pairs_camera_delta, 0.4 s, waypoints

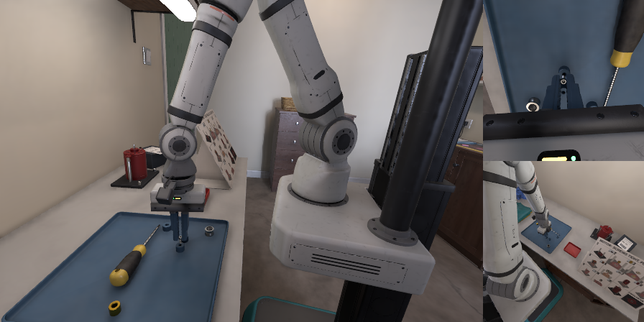R -143 172 527, -6 95 31, -100 -3 -9, 8. Base. Camera 1164, 6 -95 -31

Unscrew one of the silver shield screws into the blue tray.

position x=+0 y=+5 z=+1 rotation rx=-0.2 ry=-0.5 rz=-0.3 grip=-2 | base forward=+0 left=+0 turn_left=+0.0
